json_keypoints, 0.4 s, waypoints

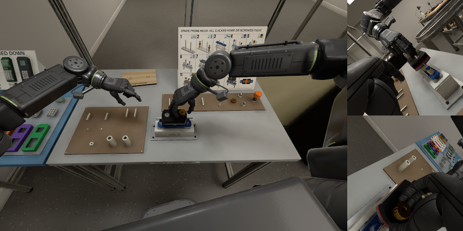R 420 -121 134, 1 -3 -100, 4 100 -3, 33, tips 13 16 105, 20 62 106, 5 62 105, -9 33 56, -18 33 50. L 518 60 133, -15 -40 -90, 32 84 -43, 46, tips 12 1 103, 13 -79 103, 5 -36 62, -8 -33 55, -18 -32 50. Base. Head -13 53. Camera 126 -18 535, 58 -13 -80, -23 -97 0
{"right": {"points": [419.0, -117.6, 254.4, 419.0, -147.3, 135.1, 421.2, -94.0, 133.8], "thumb": [12.7, 16.3, 104.7], "index": [19.8, 62.0, 105.5], "middle": [4.9, 62.5, 104.9], "ring": [-8.5, 33.5, 55.8], "little": [-18.1, 33.1, 50.3]}, "left": {"points": [536.0, 108.2, 241.6, 528.3, 87.9, 119.1, 507.2, 32.4, 147.3], "thumb": [12.2, 0.5, 102.7], "index": [13.0, -79.5, 103.3], "middle": [5.5, -36.1, 61.9], "ring": [-8.4, -33.3, 55.0], "little": [-18.0, -32.4, 49.7]}, "base": [0.0, 0.0, 0.000], "head": [-0.228, 0.931]}

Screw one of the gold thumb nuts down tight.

{"right": {"points": [419.0, -117.7, 255.1, 441.2, -132.7, 135.1, 396.3, -102.9, 135.2], "thumb": [12.9, 16.2, 104.7], "middle": [4.9, 62.6, 104.9], "ring": [-8.6, 33.4, 55.8], "little": [-17.9, 33.2, 50.3]}, "left": {"points": [536.1, 108.6, 241.5, 528.3, 88.2, 119.1, 507.3, 32.8, 147.2], "thumb": [12.0, 0.7, 102.5], "index": [13.1, -78.9, 103.3], "middle": [5.5, -36.2, 62.0], "ring": [-8.4, -33.4, 54.4], "little": [-17.7, -32.3, 49.7]}, "head": [-0.227, 0.930]}
